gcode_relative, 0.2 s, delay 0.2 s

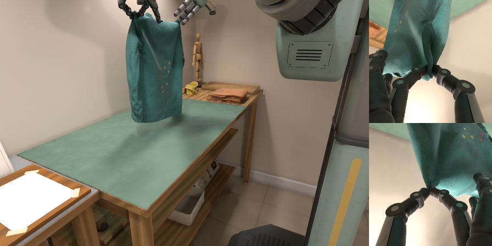R 583 -136 1275, 62 35 -70, -50 87 0, 0, tips 0 -11 146, 23 78 145, 0 5 148, -23 78 145. L 583 172 1275, 50 -49 -71, 70 71 0, 0, tips 0 10 145, 23 -78 145, 0 -5 147, -23 -77 146. Base. Camera 34 819 1207, 46 -81 -36, -87 -49 -1

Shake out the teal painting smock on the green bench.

G4 P0
